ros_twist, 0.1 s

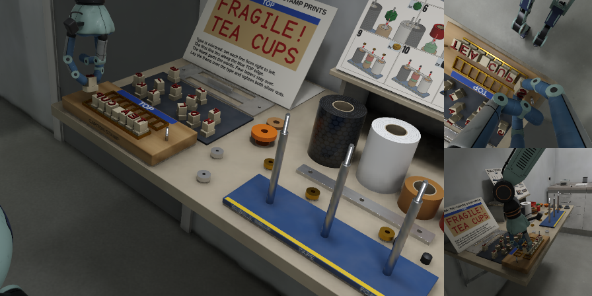R 337 105 93, -15 -20 -97, -4 98 -20, 27, tips 0 28 102, 15 8 147, -16 8 147. Base. Camera -232 -695 589, 66 50 -56, 66 -74 11

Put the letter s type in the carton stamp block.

twist: {linear: {x: 0.003, y: 0.000, z: -0.030}, angular: {x: 0.00, y: 0.00, z: 0.00}}
gripper: {position: 0.012}
thumb: {thumb_x: 0.000, thumb_y: 0.000, thumb_z: 0.000}
index: {index_x: 0.000, index_y: 0.000, index_z: 0.000}
middle: {middle_x: 0.000, middle_y: 0.000, middle_z: 0.000}
cmd_vel: {linear: {x: 0.000, y: 0.000}, angular: {z: 0.00}}
